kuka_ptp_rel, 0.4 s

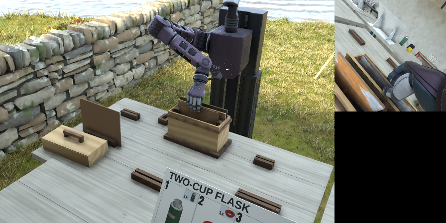R joints 117 18 -121 128 -129 67 -64, 442 31 179, 10 6 -99, 98 16 11, 12, tips 13 28 103, 18 54 105, 3 52 105, -10 52 102, -23 53 92. Torso joints 604. Base. Camera 1618 580 893, -75 -45 -49, -52 85 1

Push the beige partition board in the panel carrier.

PTP_REL {A1 0.32, A2 0.32, A3 0.03, A4 -0.38, A5 0.43, A6 -0.49, A7 -0.71}
GRIP(19.9)
SET_thumb({thumb_x -0.4, thumb_y -1.8, thumb_z 0.7})
